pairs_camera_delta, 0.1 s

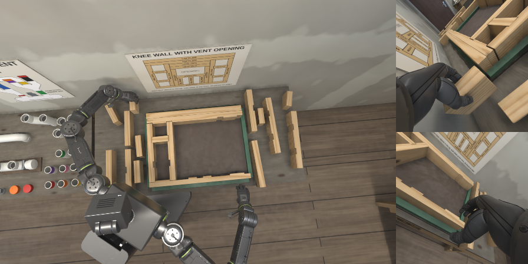R 218 339 1166, 0 21 98, 3 -98 21, 49, tips 13 9 104, 18 70 105, 4 70 106, -10 70 103, -23 71 92. L -424 -191 1390, 0 20 98, -100 3 0, 32, tips 15 -17 104, 17 -62 105, 3 -61 105, -11 -60 103, -23 -59 92. Base. Camera 1460, 0 -20 -98

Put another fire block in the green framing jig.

R: position x=+0 y=+0 z=+0 grip=+1 thumb thumb_x=+0 thumb_y=+0 thumb_z=+1 index index_x=+0 index_y=+0 index_z=+0 middle middle_x=+0 middle_y=+0 middle_z=+0 ring ring_x=+0 ring_y=+1 ring_z=+0 little little_x=+0 little_y=+0 little_z=+0 | L: position x=+0 y=-9 z=-42 rotation rx=-0.2 ry=+0.1 rz=+0.0 grip=-15 thumb thumb_x=+2 thumb_y=-37 thumb_z=-15 index index_x=+1 index_y=+23 index_z=-7 middle middle_x=+1 middle_y=+11 middle_z=-3 ring ring_x=+1 ring_y=+5 ring_z=-1 little little_x=+1 little_y=+2 little_z=+0 | base forward=+0 left=+0 turn_left=+0.0
